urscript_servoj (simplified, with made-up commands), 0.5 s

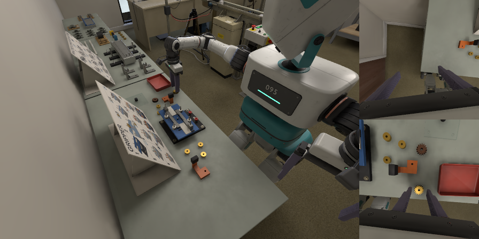R joints 121 102 -105 119 92 -106 23, 296 -479 39, 0 -1 -100, -9 -100 1, 50. L joints 136 62 -100 112 -58 110 -113, 346 293 207, 0 0 -100, 23 -97 0, 128. Torso joints 264. Base. Camera 684 266 651, -32 -60 -73, -85 52 -5
right: servoj([2.1046, 1.7715, -1.8263, 2.0726, 1.6045, -1.8546, 0.4069])
right: rq_move(155)
left: servoj([2.3755, 1.0829, -1.7520, 1.9473, -1.0145, 1.9191, -1.9809])
left: rq_move(0)
set_torso([0.264])
set_base([0.000, 0.000, 0.0000])

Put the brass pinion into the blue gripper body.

right: servoj([2.0636, 1.7903, -1.8581, 2.0856, 1.5715, -1.7917, 0.3983])
set_base([0.000, 0.000, 0.0001])
